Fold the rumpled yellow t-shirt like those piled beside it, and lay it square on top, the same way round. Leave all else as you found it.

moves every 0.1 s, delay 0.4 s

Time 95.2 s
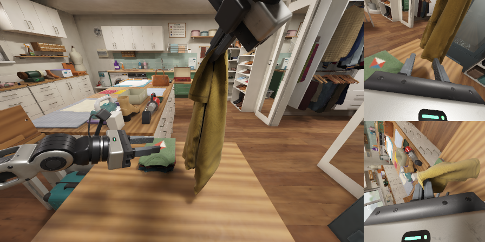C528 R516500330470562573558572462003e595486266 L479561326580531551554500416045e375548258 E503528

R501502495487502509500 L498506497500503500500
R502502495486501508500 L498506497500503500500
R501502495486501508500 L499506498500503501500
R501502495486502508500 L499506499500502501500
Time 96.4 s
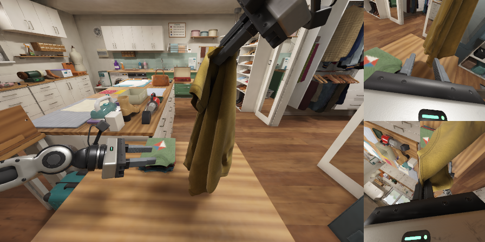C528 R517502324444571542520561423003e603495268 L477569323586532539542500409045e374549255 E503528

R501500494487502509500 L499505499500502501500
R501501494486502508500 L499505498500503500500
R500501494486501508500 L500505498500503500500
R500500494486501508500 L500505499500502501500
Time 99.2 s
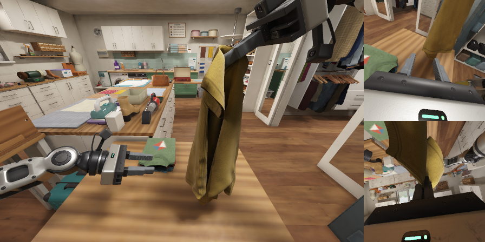C528 R518503317418557500499500400003e608506272 L476576321590534528530500405045e375553255 E503528

hold
hold
hold
hold
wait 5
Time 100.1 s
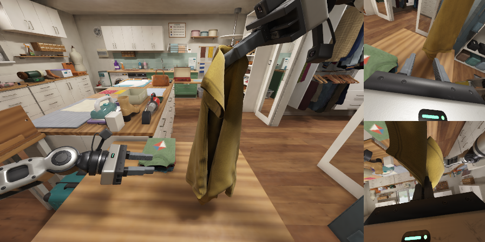C528 R518503317418557500499500400003e608506272 L476576321590534528530500405045e375553255 E503528

hold
hold
hold
hold
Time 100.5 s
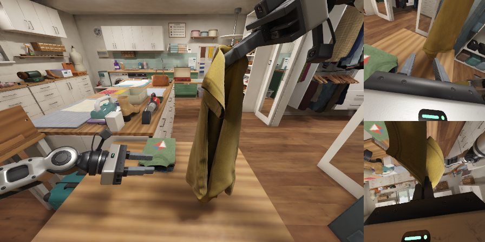C528 R518503317418557500499500400003e608506272 L476576321590534528530500405045e375553255 E503528

hold
R502500505500501500500 L504501501500498500500
R504500511500502500500 L510502501500496500503
R506501517500502500500e496497503 L517503501500493500500
R507501522500503500500 L521503502500491499494
R507500521500504500500 L520502502501492499500e505496516
R506500519500503500500 L517502501500493499500e506503513
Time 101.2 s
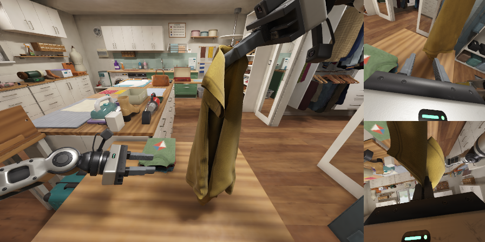C528 R519503318418557501498500400003e608506272 L477577322589534530532500405046e376553255 E503528

R505499518500503500500 L516502500500494499500e509516509
R505499518500503500500 L517503500500492500500e513531506
R507500520500504500500e494503508 L520502502501489500500
R508500521500505500500e494506510 L521501504501487499503
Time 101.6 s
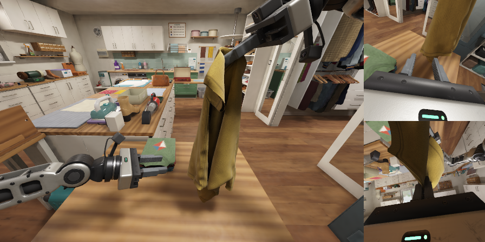C528 R521503327418557505494500400003e606505274 L485578322585533540543500410042e377553261 E503528

R506500520500505500500e494503508 L520500504501486499500
R505500517500504500500 L518500503500486499500
R505499514500503500500 L516499503500486499495
R505500513500503500500 L515499503501487500500
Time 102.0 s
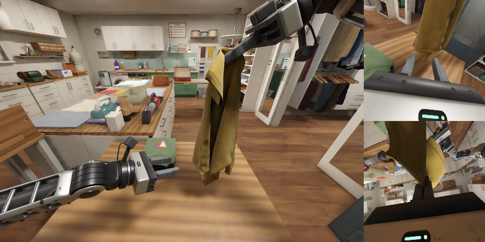C528 R524502335418557509489500401003e603506277 L494579323580532551554500416042e383565264 E503528

R505500513500503500500 L515500501501487500500
R505500512500503500500 L515500500500487500505
R505500510500503500500 L513499499500487500500
R504500509500503500500 L512499499500487500500
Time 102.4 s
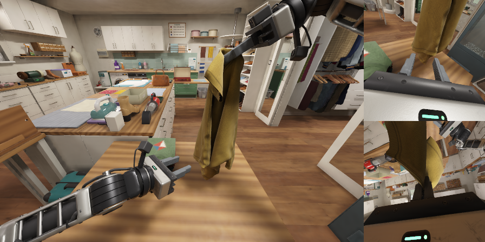C528 R526502342419557513484500401003e600506280 L501578324568531567570499429045e397583267 E503528

R503499508500503500500 L510500498500487500500
R502499507500503500500 L509500497500487500500
R502500504501502500500 L507500497500489500500
R502500503501502500500 L504500497500491500500
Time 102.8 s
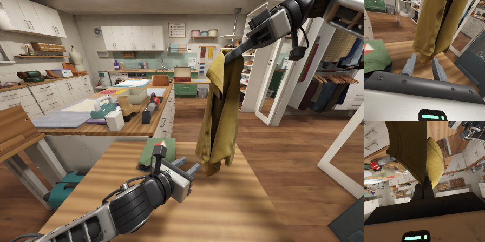C528 R528502347420557516480500402003e599506281 L507578324554531579583500444040e414595268 E503528

R501500502500502500500 L502500498500493501500
L501500499500495500500
L501500500500498500500
hold
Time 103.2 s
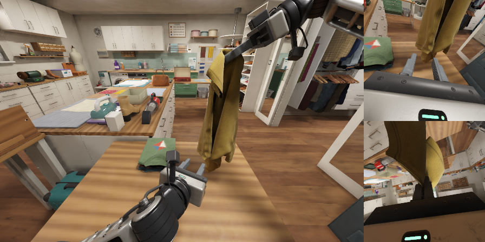C528 R529502350420557520476500403003e598506282 L511578323539531587591499459040e429602267 E503528

L500500500
hold
hold
hold
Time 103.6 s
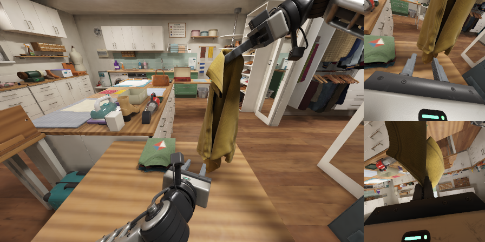C528 R529502350421557520475500403003e598506282 L511578323533531589594500465040e435603266 E503528

hold
hold
hold
hold
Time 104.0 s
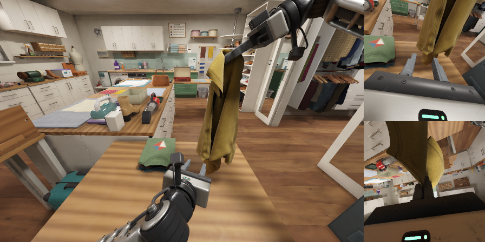C528 R529502350421557520475500403003e598506282 L511578323533531589594500465040e435603266 E503528

hold
hold
hold
hold
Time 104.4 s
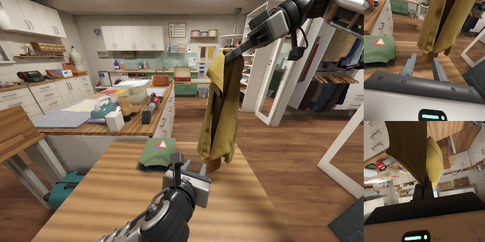C528 R529502350421557520475500403003e598506282 L511578323533531589594500465040e435603266 E503528

hold
hold
hold
hold
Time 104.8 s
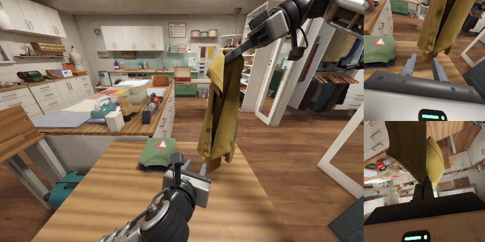C528 R529502350421557520475500403003e598506282 L511578323533531589594500465040e435603266 E503528

hold
hold
hold
hold
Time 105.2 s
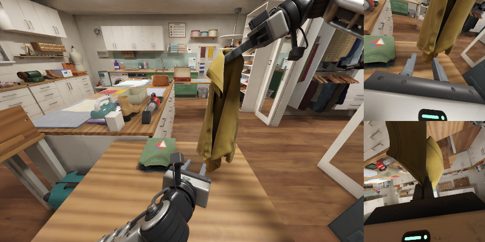C528 R529502350421557520475500403003e598506282 L511578323533531589594500465040e435603266 E503528

hold
hold
hold
hold
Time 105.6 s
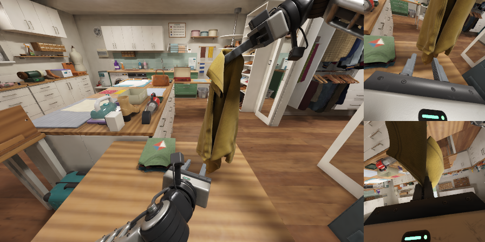C528 R529502350421557520475500403003e598506282 L511578323533531589594500465040e435603266 E503528

hold
hold
hold
hold
hold
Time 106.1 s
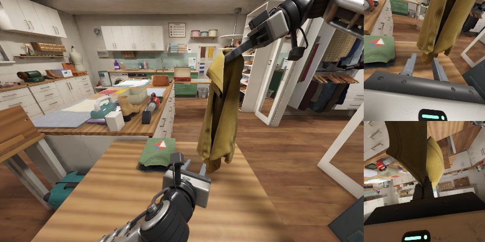C528 R529502350421557520475500403003e598506282 L511578323533531589594500465040e435603266 E503528

hold
hold
hold
hold
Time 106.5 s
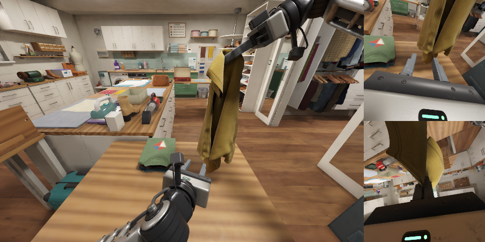C528 R529502350421557520475500403003e598506282 L511578323533531589594500465040e435603266 E503528

L501500501500498500500
L503499502500496500503
L506499504499494500500e516499505
L507498505499492500495
L509498506499490500500
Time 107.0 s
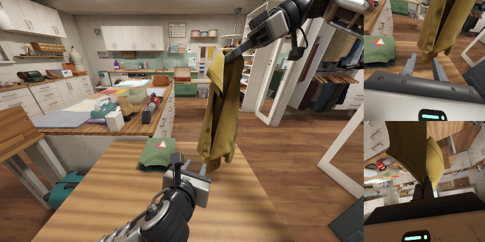C528 R529502350421557520475500403003e598506282 L511578323533531589594500465040e435603266 E503528

L510499506499489500500
L511498506499489500500
L511498506499489500500
L511498506499489500500
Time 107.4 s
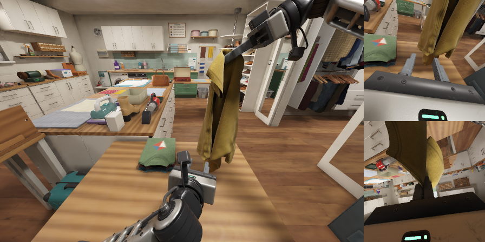C528 R529502350421557520475500403003e598506281 L513578325526531591596499473038e441603267 E503528

L510498506499489500503
L509498506499490500500
L508499505500491501495
L506499504500493501500
